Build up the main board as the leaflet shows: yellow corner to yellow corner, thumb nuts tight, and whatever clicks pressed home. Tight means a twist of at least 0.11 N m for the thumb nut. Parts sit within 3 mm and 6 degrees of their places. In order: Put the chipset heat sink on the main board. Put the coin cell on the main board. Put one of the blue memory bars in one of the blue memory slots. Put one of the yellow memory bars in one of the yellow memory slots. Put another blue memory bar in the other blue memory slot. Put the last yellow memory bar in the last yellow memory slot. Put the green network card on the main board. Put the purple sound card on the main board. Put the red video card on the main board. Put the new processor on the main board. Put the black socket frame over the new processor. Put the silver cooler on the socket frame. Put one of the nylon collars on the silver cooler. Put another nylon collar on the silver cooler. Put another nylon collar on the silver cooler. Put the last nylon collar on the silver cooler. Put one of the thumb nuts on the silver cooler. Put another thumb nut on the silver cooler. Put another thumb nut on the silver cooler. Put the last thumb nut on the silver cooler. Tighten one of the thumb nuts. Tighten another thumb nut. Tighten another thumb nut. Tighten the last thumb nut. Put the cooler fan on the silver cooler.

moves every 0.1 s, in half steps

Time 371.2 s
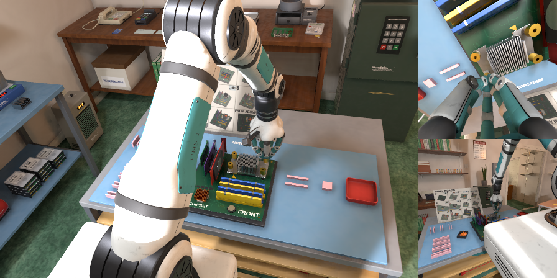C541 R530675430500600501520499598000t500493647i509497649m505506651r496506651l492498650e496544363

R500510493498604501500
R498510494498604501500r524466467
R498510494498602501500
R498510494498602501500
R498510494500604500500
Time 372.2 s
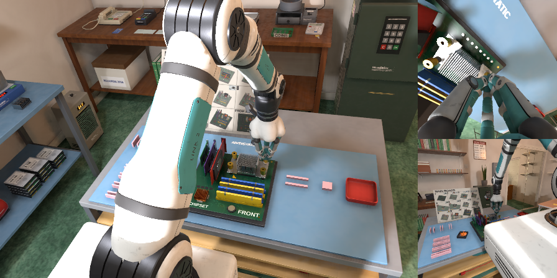C541 R530675430500600500584500446000t500493647i509497649m505505651r496506651l492498650e496544363

R498510497500604500500
R499510496500604500500
R499510496500604500500
R500510497500604500500
R500510497500594500500
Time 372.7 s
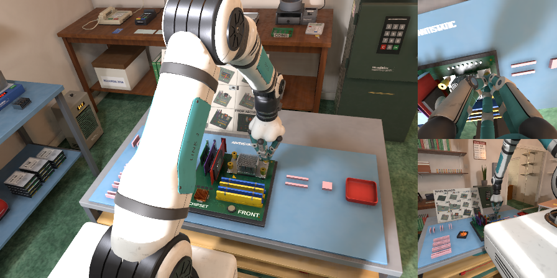C541 R530675430500600499503499400000t500493647i509497649m505505651r496506651l492498650e496544363

R500510497500556500500
hold
hold
R500508497
R500498497
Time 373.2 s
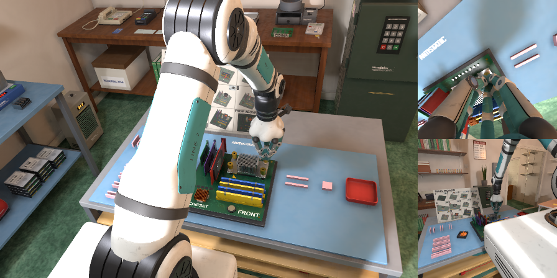C541 R530675430500600499478499402000t500493647i509497649m505505651r496506650l492498650e496544363

R502488499502494499500
R502486499502458499500
R500490497500420500500
R500496497500402500500
R500498497500398500500
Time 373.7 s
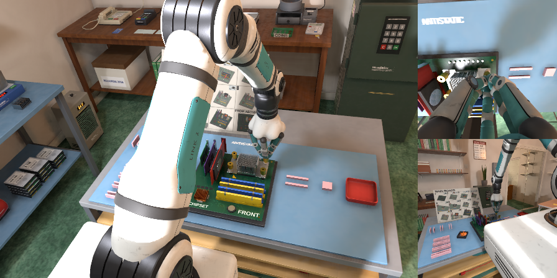C541 R530673430501600500537500407000t500493647i509497649m505506651r496506651l492498650e496543362

R500500497500398500500
R500500497498398501500
R500500497498398501500
R500498497501398502500
R500498497501398502500
